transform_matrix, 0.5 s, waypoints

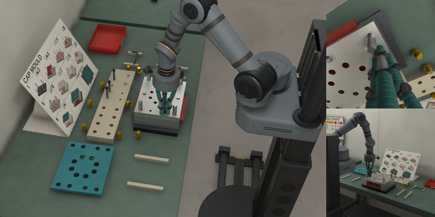R 415 -7 100, 0 0 -100, -25 97 1, 12. Base. Camera 275 1214 1304, 9 -71 -70, -99 -16 4
matrix: -0.967 -0.254 -0.005 0.415 -0.254 0.967 0.004 -0.007 0.004 0.005 -1.000 0.100; gripper: 0.012
base: 0.000 0.000 0.000

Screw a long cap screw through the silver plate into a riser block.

matrix: -0.984 -0.175 -0.002 0.415 -0.175 0.984 -0.006 -0.008 0.003 -0.005 -1.000 0.100; gripper: 0.019
base: 0.000 0.001 0.000
